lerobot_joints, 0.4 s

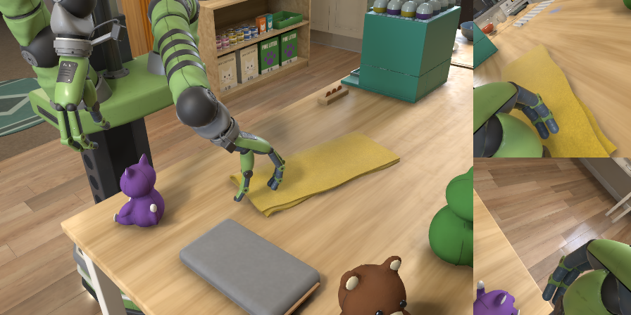R joints -15 12 -18 112 -46 53 87, 544 -354 218, -12 23 -97, 43 -87 -26, 43, tips 15 12 146, 23 69 144, 7 70 144. L joints -45 87 -36 40 -15 80 112, 719 -104 30, 2 0 -100, -28 -96 0, 72, tips 15 3 145, 23 -84 144, 6 -85 144. Torso joints 438. Camera 1297 -665 613, -64 56 -53, 69 72 -6
{"right_j1.pos": -14.7, "right_j2.pos": 11.8, "right_j3.pos": -18.0, "right_j4.pos": 111.9, "right_j5.pos": -46.1, "right_j6.pos": 53.1, "right_j7.pos": 86.8, "right_grip.pos": 36, "right_thumb_x.pos": 14.9, "right_thumb_y.pos": 11.7, "right_thumb_z.pos": 146.3, "right_index_x.pos": 23.0, "right_index_y.pos": 69.1, "right_index_z.pos": 143.6, "right_middle_x.pos": 6.6, "right_middle_y.pos": 70.0, "right_middle_z.pos": 143.8, "left_j1.pos": -45.4, "left_j2.pos": 86.9, "left_j3.pos": -36.5, "left_j4.pos": 40.3, "left_j5.pos": -14.8, "left_j6.pos": 79.8, "left_j7.pos": 112.2, "left_grip.pos": 61, "left_thumb_x.pos": 14.8, "left_thumb_y.pos": 2.9, "left_thumb_z.pos": 144.7, "left_index_x.pos": 23.2, "left_index_y.pos": -84.0, "left_index_z.pos": 143.7, "left_middle_x.pos": 6.1, "left_middle_y.pos": -84.7, "left_middle_z.pos": 143.9, "t1.pos": 437.7}

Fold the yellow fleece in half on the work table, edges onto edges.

{"right_j1.pos": -14.7, "right_j2.pos": 11.8, "right_j3.pos": -18.0, "right_j4.pos": 111.9, "right_j5.pos": -46.1, "right_j6.pos": 53.1, "right_j7.pos": 86.8, "right_grip.pos": 37, "right_thumb_x.pos": 15.0, "right_thumb_y.pos": 11.6, "right_thumb_z.pos": 146.3, "right_index_x.pos": 23.2, "right_index_y.pos": 69.7, "right_index_z.pos": 144.4, "right_middle_x.pos": 6.5, "right_middle_y.pos": 70.4, "right_middle_z.pos": 143.6, "left_j1.pos": -45.7, "left_j2.pos": 85.6, "left_j3.pos": -36.6, "left_j4.pos": 41.0, "left_j5.pos": -15.0, "left_j6.pos": 80.2, "left_j7.pos": 111.5, "left_grip.pos": 61, "left_thumb_x.pos": 14.9, "left_thumb_y.pos": 3.1, "left_thumb_z.pos": 144.7, "left_index_x.pos": 23.2, "left_index_y.pos": -84.1, "left_index_z.pos": 143.7, "left_middle_x.pos": 6.0, "left_middle_y.pos": -84.8, "left_middle_z.pos": 143.8, "t1.pos": 437.8}
